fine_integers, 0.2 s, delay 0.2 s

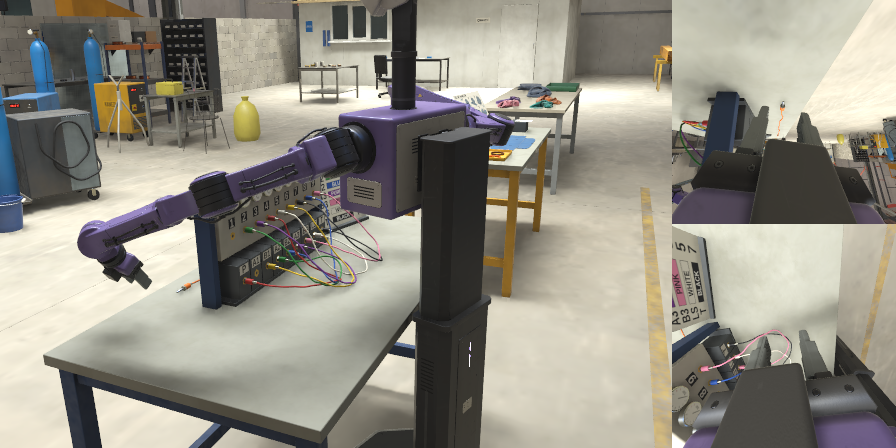R 342 -395 324, 1 -4 -100, -95 -32 0, 42. L 529 525 110, 26 -59 -76, 96 23 15, 42. Base. Camera -863 1273 729, 64 -71 -30, -74 -67 -2
34209,-39499,32379,25310,-18172,534,4237,52857,52482,11049,15916,19095,-4086,4234,0,0,0

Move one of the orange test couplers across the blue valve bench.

34084,-39537,32408,25311,-18175,536,4237,57355,40577,8870,15280,19310,-3738,4234,1,0,2
